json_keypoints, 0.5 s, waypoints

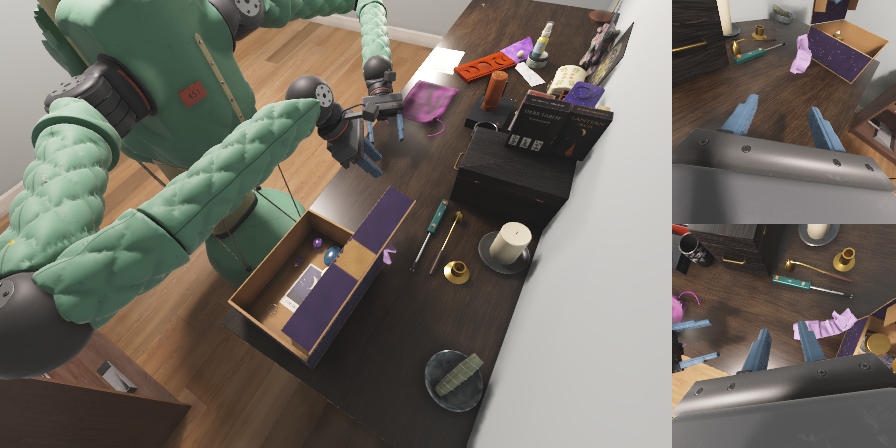R 655 1 179, 50 29 -82, 50 -87 0, 38. L 590 184 77, 53 -76 -37, -82 -57 -1, 70. Camera 894 -448 723, -36 42 -83, 84 53 -10
{"right": {"points": [594.8, -33.6, 277.5, 640.3, 25.9, 179.4, 669.1, -24.6, 179.3]}, "left": {"points": [525.8, 274.7, 122.0, 553.1, 157.9, 76.9, 626.8, 209.5, 77.6]}}

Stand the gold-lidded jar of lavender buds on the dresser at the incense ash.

{"right": {"points": [594.8, -53.6, 275.5, 638.5, 9.3, 177.3, 671.1, -48.1, 177.3]}, "left": {"points": [527.8, 276.2, 120.6, 555.0, 159.3, 75.8, 628.7, 210.9, 76.2]}}
